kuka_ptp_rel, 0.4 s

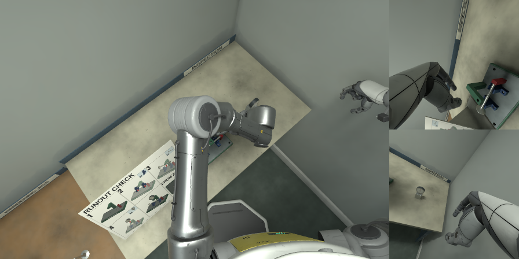R joints 27 81 -1 105 -95 78 -172, 547 -404 332, 1 0 -100, 96 29 1, 29, tips 13 19 133, 16 82 135, 7 47 80, -11 43 71. L joints 115 21 -117 110 94 -92 111, 548 86 198, -33 58 -74, -90 -42 7, 11, tips 15 -31 134, 17 -70 136, 7 -47 80, -11 -43 71. Torso joints 792. Base. Camera 237 192 1118, 33 -2 -94, -11 -99 -2

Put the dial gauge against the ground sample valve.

R: PTP_REL {A1 -0.19, A2 -0.03, A3 0.07, A4 -0.03, A5 -0.02, A6 -0.11, A7 -0.09}
R: GRIP(28.9)
L: PTP_REL {A1 5.71, A2 13.47, A3 1.84, A4 12.84, A5 -8.07, A6 5.80, A7 2.82}
L: GRIP(10.7)
